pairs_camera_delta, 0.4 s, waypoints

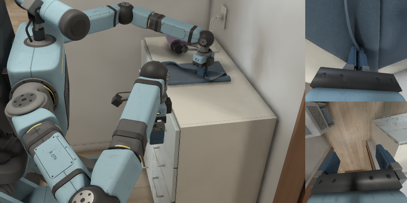R 1 77 1056, -2 83 55, -18 -55 82, 94. L 232 -134 1738, -2 83 55, 72 -38 59, 5. Camera 1729, 2 -83 -55

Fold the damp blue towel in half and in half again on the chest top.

R: position x=+0 y=+0 z=+0 | L: position x=-1 y=-26 z=-9 rotation rx=+0.1 ry=-4.7 rz=-3.1 grip=-2
